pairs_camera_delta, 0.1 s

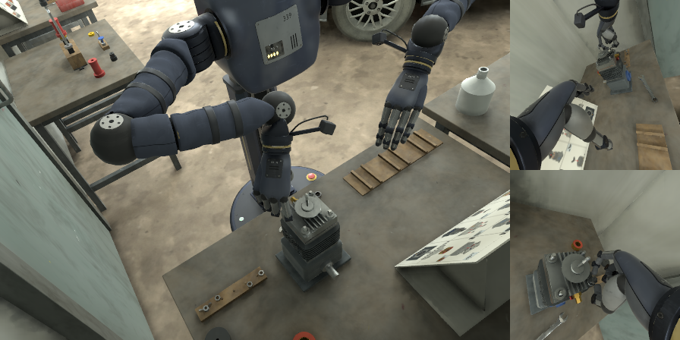R 67 86 839, 16 66 74, -23 75 -62, 5, tips 10 33 105, 26 61 108, 7 45 71, -10 41 64, -21 41 57. L 316 -97 894, 2 75 66, 52 -57 64, 96, tips 15 14 122, 21 -109 123, 4 -109 124, -13 -109 121, -28 -107 100. Base. Camera 894, -16 -66 -74

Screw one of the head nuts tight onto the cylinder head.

R: position x=+0 y=+0 z=+0 grip=-4 thumb thumb_x=-2 thumb_y=+5 thumb_z=+0 index index_x=+1 index_y=-6 index_z=+0 middle middle_x=+0 middle_y=+0 middle_z=+0 ring ring_x=+0 ring_y=+0 ring_z=+0 little little_x=+0 little_y=+0 little_z=+0 | L: position x=+0 y=+0 z=+0 thumb thumb_x=+0 thumb_y=+0 thumb_z=+0 index index_x=+0 index_y=+0 index_z=+0 ring ring_x=+0 ring_y=+0 ring_z=+0 little little_x=+0 little_y=+0 little_z=-1 | base forward=+0 left=+0 turn_left=+0.0
